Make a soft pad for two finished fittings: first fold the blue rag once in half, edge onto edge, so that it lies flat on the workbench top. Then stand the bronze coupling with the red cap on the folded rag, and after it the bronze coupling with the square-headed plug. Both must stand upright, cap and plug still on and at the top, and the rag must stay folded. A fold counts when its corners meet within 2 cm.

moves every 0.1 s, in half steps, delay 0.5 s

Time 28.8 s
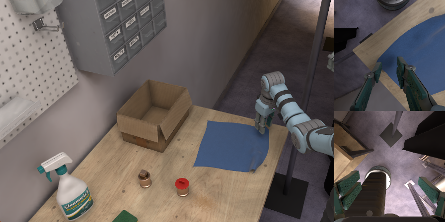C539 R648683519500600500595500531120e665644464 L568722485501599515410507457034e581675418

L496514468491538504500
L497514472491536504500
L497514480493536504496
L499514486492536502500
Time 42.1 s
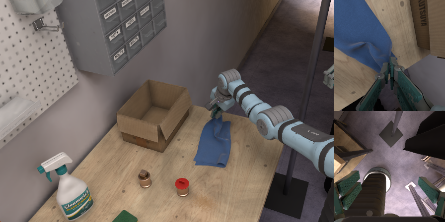C539 R648701519500600500595500531120e665662464 L524713499486595529440469574002e556662428

hold
hold
hold
hold
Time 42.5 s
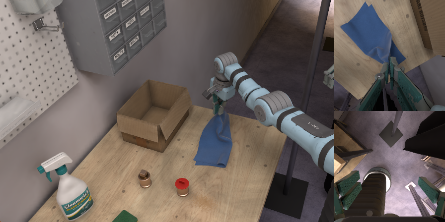C539 R648701519500600500595500531120e665662464 L526701490495599511444488582002e555653430

L502500500
hold
hold
hold
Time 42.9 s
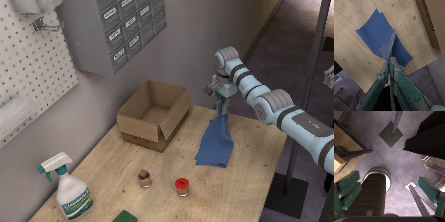C539 R648701519500600500595500531120e665662464 L528699487497600506446493584002e555651430

L518518500498498499500
L537536499495494497500
L542542502495492497500
L538544503498490499500
L530546507500490498500
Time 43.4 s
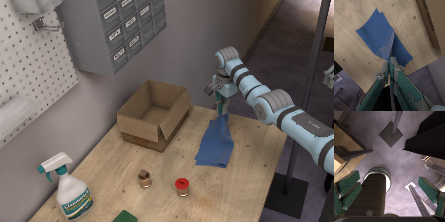C539 R648701519500600500595500531120e665662464 L528699487497600506446493584002e555652430

L525548508501490498500
L521550511504490499500
L515546513504490501500
L510530508
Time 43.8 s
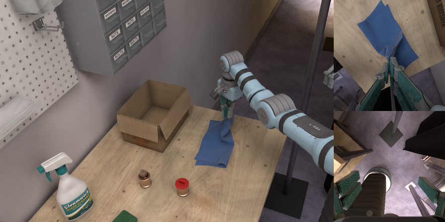C539 R648701519500600500595500531120e665662464 L535706487498600503442496581002e559659430

hold
L500498502502498500500
hold
hold
